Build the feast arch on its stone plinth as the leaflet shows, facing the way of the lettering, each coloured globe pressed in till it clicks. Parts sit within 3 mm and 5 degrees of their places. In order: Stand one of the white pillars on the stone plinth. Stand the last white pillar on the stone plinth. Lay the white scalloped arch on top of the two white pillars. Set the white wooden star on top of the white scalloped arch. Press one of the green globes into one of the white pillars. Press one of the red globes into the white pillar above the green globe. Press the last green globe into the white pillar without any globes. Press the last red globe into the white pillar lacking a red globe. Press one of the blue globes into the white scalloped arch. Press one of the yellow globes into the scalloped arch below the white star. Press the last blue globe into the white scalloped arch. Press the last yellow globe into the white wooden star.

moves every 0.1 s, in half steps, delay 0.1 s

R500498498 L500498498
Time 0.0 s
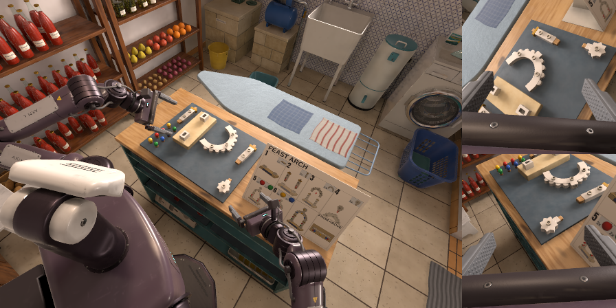C554 R523679329459551576590506544110e550665205 L455654399570567524493540409110e345626339

R500502498 L498502498
R498514498e500516500 L498514496e500514502
R498530496e500532500 L500530496e500532502
R498542496e500542500 L500542498e500542502
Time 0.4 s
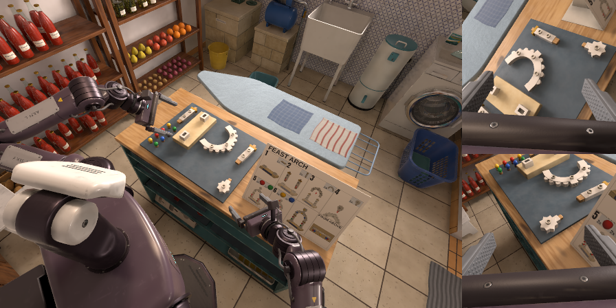C554 R523682329459551576590506544110e550668205 L455658399570567524493540409110e345629339

R500548498e498546500 L500548498e500542500
R500548498e498544500 L498548498e500542500
R500540498e500542500 L498540496e500540502
R500540496e500540500 L498538496e500540502
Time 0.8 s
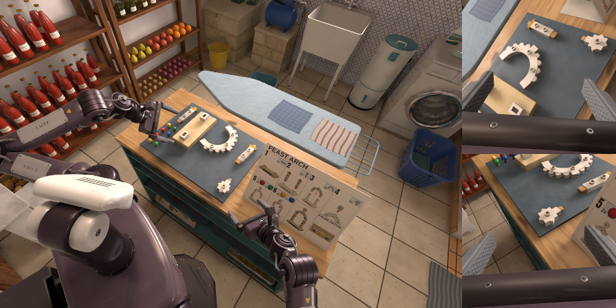C554 R523693330459551576590506544110e550678205 L455668399570567524493540409110e345638339

R498538496e500540502 L500538496e500540504
R498538498e500540502 L500538498e500538504
R500536498e500538502 L500536498e500536504
R500536498e500538502 L498534498e500536502
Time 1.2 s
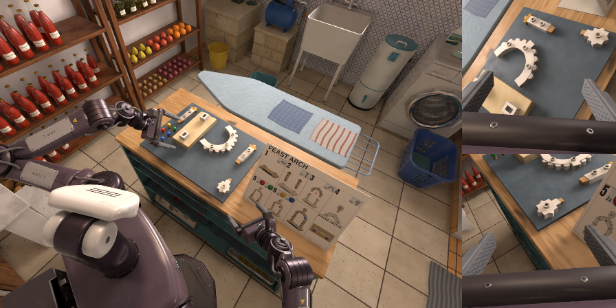C554 R523702329459551576590506544110e549687205 L455677399570567524493540409110e345647339

R500534498e502538502 L498532498e500536502
R500526498e504538504 L500524498e502540506
L500512496e505524508
R498500498
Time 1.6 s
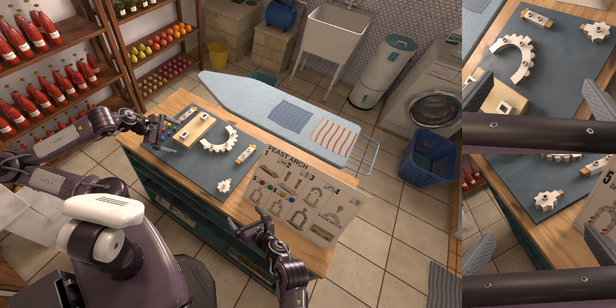C554 R523707330459551576590506544110e550694205 L455683399570567523493540409110e345654339

hold
R498502496
hold
hold
R512490497500506498500
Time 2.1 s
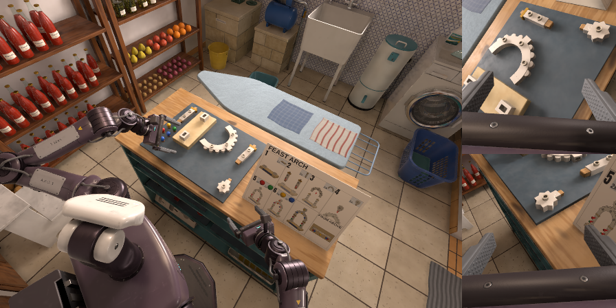C554 R523707329459551576590506544110e550694205 L455683399570567524493540409110e345654339

R526480494498514496500
R540468493498522494500
R552458492497528492500
R559452490497532492500
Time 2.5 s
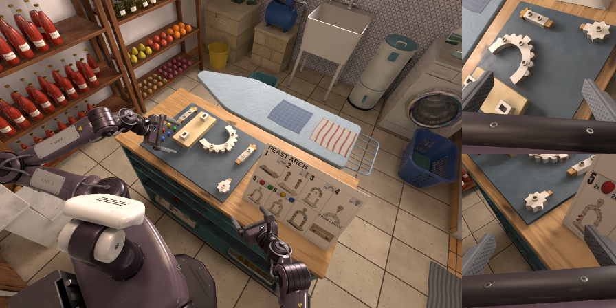C554 R530702329471553580595504532110e551690203 L455683399570567524493540409110e345654339

R561452490497534492500
R561450490499536492500
R561448488504536494500
R561450486506534494500
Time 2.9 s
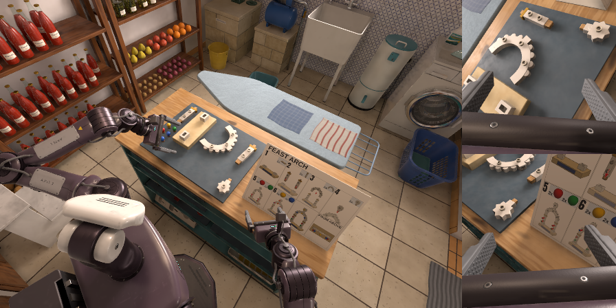C554 R543691327496555584600498506110e552684202 L455683399570567524493540409110e345654339

R559450484505534492500
R559450484507534491500
R559452482508532493500
R557452480510532493500
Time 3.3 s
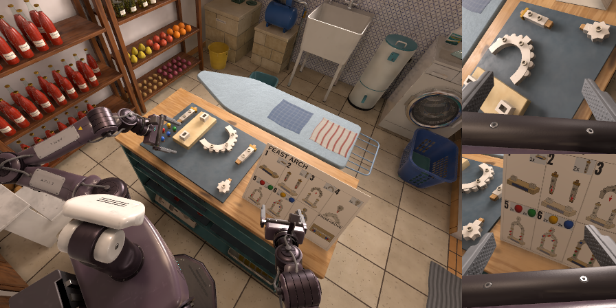C554 R557680324520550584598493480110e553680201 L455683399570567524493540409110e345654339

R553452482512530493500
R541462485510524493500
R531470486508520495500
R517484491504512498500
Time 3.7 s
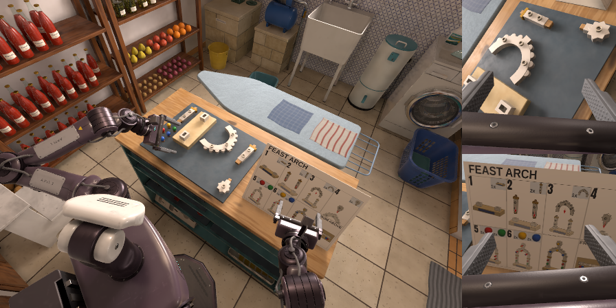C554 R567672321538543582592492462110e553678201 L455683399570567524493540409110e345654339

R506494496
hold
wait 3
R498498496
hold
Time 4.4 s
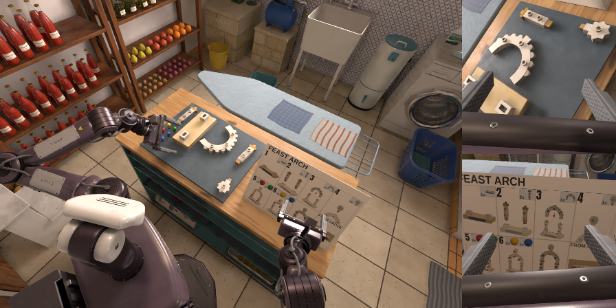C554 R569670320542542580590491457110e554677201 L455683399570567524493540409110e345654339

hold
R492502478496498502500 L512514503494498494460
R487506455490494507500 L529530510487494489460
R483510435485492511500 L543544517481490483460
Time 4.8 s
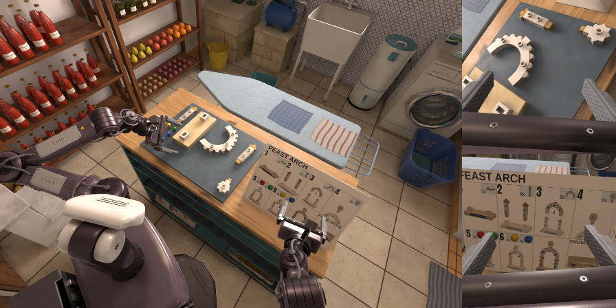C554 R568670315540545580591492459110e552675197 L458686400573565522496535407110e346655342

R481510421481492511500 L554554522475488482500
R476510411479492513500 L562562526471486482460
R476512407479492515500 L568562527469484484465
R476510411481492515500 L576560529469482490500
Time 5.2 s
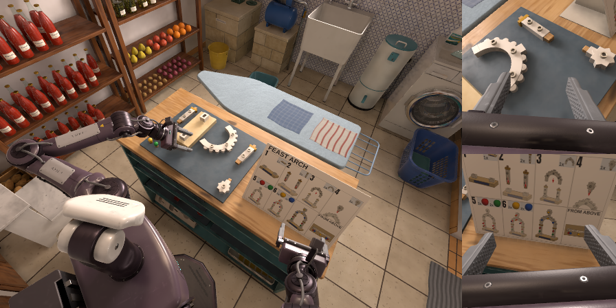C554 R563673297530560574594496466110e541665181 L471699406579559516509514401054e351657356

R476508417481492513500 L580558531470482494500
R479504433485494511500 L586552532468482498500
R485502451490496507500 L591548534468482502500
R492502472496498504500 L595542534470482508500
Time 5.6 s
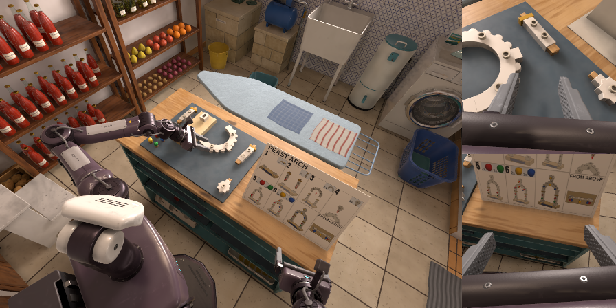C554 R559674283522570568595499470110e523652168 L490712414578562511522489403048e367661377

L594534532471482514500
L592526530475482520500
L590518526478482524500e635516561
L584512520482482527500e642504546
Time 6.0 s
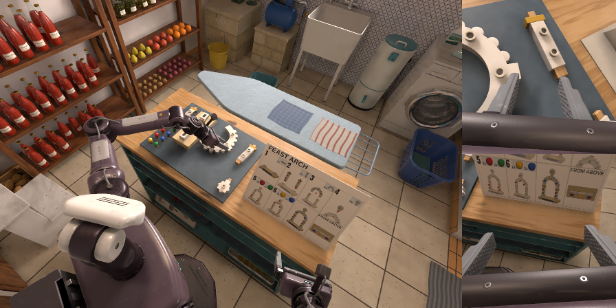C554 R559674282521571568595500470110e521651167 L511719421567574507538474411048e393667393

L575508519486482529500e642496530
L569508515488480531500e645484516
L563506512492480533500
L555506510496480532500
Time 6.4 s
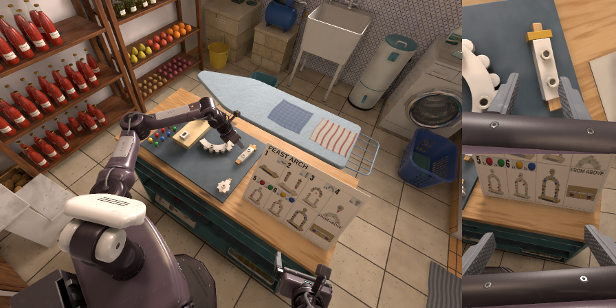C554 R559674282521571568595500470110e521651167 L527721425547588507555477420048e424664397

L549506509498480532500
L538508505502478532500
L528512502504478530500
L518518503504482524500e612482436
